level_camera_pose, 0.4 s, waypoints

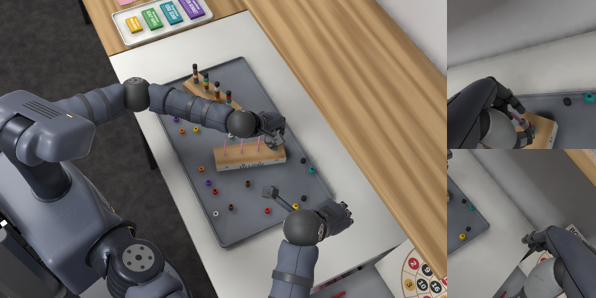R 208 1049 434, 0 100 0, 73 0 68, 96, tips 15 -12 123, 21 106 124, 4 106 125, -13 107 122, -28 104 102. L 149 1219 774, 19 98 -6, -59 6 -81, 14, tips 15 -27 124, 15 -68 126, 6 -44 72, -10 -40 64, -21 -38 57. Camera 1301, 0 85 52, 100 1 0
R552762358500600500573500568096t500500500i500500500m500500500r500500500l500500500 L537805444519598494441506419014t500500500i500500500m500500500r500500500l500500500

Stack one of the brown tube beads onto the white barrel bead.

L537792443519598494441506419014i500501499m500500502r500500502l500500502
